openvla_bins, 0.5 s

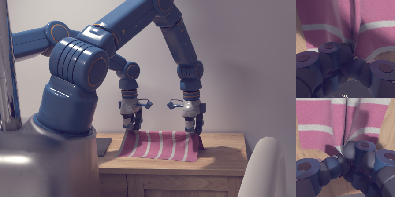R 159 114 1495, 7 97 23, 39 -23 89, 0, tips 0 -7 110, 17 7 113, -16 8 113. L -61 108 1588, 6 97 23, -38 23 -89, 0, tips 0 6 110, 16 -3 111, -17 -8 113. Camera 496, -5 -98 -19

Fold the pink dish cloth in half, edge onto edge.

117 72 122 155 105 112 0 128 128 128 128 128 128 128 127 127 110 75 102 154 106 114 0 128 128 128 128 128 128 128 129 128
